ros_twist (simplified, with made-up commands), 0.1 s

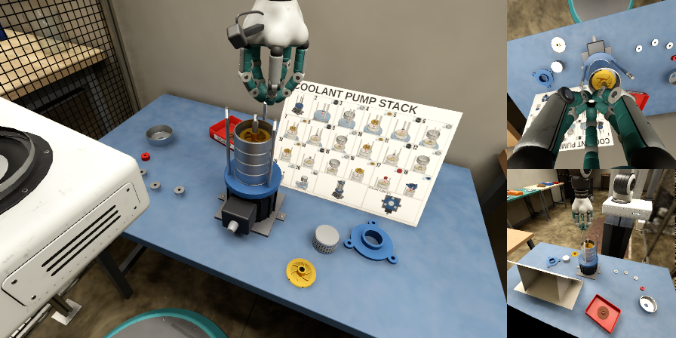R 447 -121 354, 0 -1 -100, 86 51 0, 12, tips 0 -15 147, 15 -5 146, 8 11 147, -8 11 146, -14 -5 147. Base. Camera 34 -304 584, 66 33 -68, 48 -88 3

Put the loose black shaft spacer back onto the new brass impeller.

twist: {linear: {x: 0.033, y: 0.095, z: -0.037}, angular: {x: 0.00, y: 0.00, z: 0.00}}
gripper: {position: 0.000}
thumb: {thumb_x: 0.000, thumb_y: 0.000, thumb_z: 0.000}
index: {index_x: 0.000, index_y: 0.000, index_z: 0.000}
middle: {middle_x: 0.000, middle_y: 0.000, middle_z: 0.000}
ring: {ring_x: 0.000, ring_y: 0.000, ring_z: 0.000}
little: {little_x: 0.000, little_y: 0.000, little_z: 0.000}
cmd_vel: {linear: {x: 0.000, y: 0.000}, angular: {z: 0.00}}
